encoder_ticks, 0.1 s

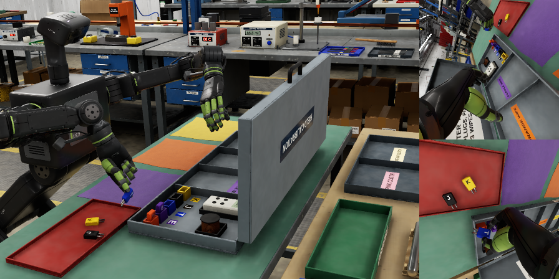R joints 128 64 -117 127 -90 69 105, 441 -266 112, 74 -32 -59, -31 62 -72, 10, tips 15 30 124, 15 66 125, 6 45 63, -10 42 56, -22 42 51. L joints 100 47 -78 96 106 -65 -46, 525 130 183, 41 1 -91, -2 100 1, 90, tips 15 6 124, 21 -99 126, 4 -100 126, -13 -100 122, -28 -100 105. Torso joints 292. Base. Camera 1185 -1250 679, -42 84 -34, 90 44 -5
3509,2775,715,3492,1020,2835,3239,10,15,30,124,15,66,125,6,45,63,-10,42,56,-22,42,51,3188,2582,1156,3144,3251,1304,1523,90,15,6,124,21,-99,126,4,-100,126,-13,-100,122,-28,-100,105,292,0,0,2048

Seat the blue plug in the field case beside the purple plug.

3490,2801,729,3512,980,2765,3307,0,16,39,122,17,58,123,6,45,63,-10,43,56,-22,42,51,3188,2582,1156,3144,3251,1304,1523,90,15,5,124,21,-98,126,4,-100,126,-13,-99,122,-28,-100,105,292,0,0,2048
